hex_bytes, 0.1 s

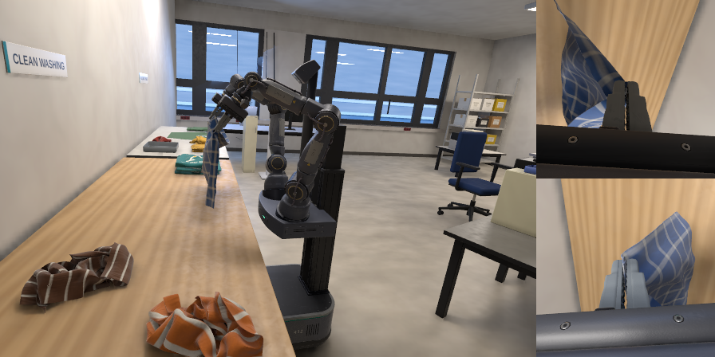R -280 146 1568, -57 82 -2, 79 56 23, 3. L -186 149 1184, -57 82 -2, -80 -56 -23, 2. Base. Camera 1318, 2 28 96, 100 -7 0

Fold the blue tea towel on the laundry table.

7FC7FD802800800800FD8805802803800800800FFF7DE7217DB
